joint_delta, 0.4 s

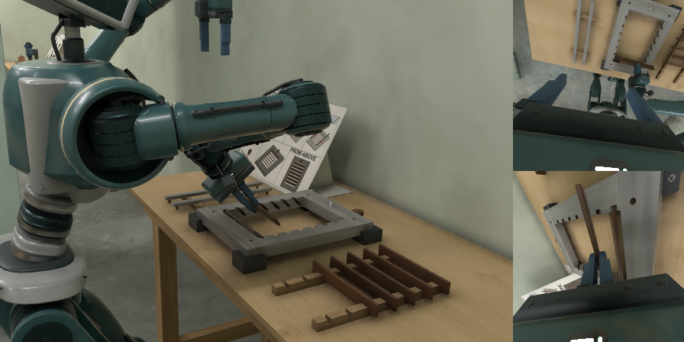R joints 98 16 -113 129 -133 87 30, 395 -29 906, 63 1 -77, -77 0 -63, 6. L joints 131 38 -90 87 124 -115 57, 404 189 1242, 0 0 -100, 0 -100 0, 110. Torso joints 367. Base. Camera -176 -1083 1344, 46 84 -29, 88 -48 1

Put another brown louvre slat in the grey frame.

R452420463442425529547494 L500501500501500501500500 B500500500
